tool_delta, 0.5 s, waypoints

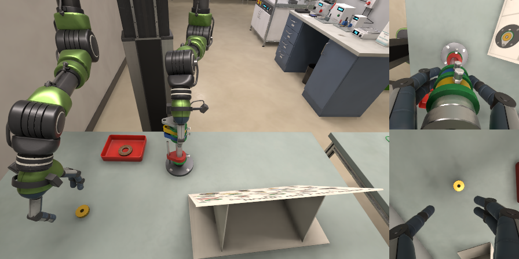R -327 491 218, 0 100 0, 24 0 97, 73, tips 0 -46 145, 12 45 147, -12 45 147. L -35 461 434, -7 100 -1, 13 0 -99, 49, tips 0 33 145, 12 -33 146, -12 -34 146. Base. Camera 1482, 3 70 71, 100 -4 0

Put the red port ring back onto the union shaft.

R500500500500500500501t500500500i500500500m500500500 L501501521500498501485t500485497i500512498m500513497 B500500500
